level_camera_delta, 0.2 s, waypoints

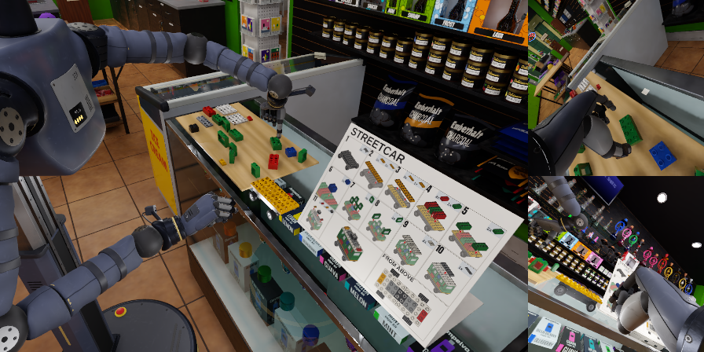R -77 601 696, 77 50 39, 45 -87 22, 0, tips 21 44 80, 18 47 124, 6 43 74, -10 40 66, -22 39 60. L 45 597 1135, 0 100 0, 17 0 -99, 48, tips 15 -4 124, 15 -90 126, 6 -44 74, -10 -40 66, -22 -39 60. Base. Camera 674, 0 58 82, 100 0 0

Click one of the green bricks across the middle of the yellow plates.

R500500500t500501500i499501501m500500500r500500500l500500500 L499516500501499500499t500500500i500500500m500500500r500500500l500500499 B500500500
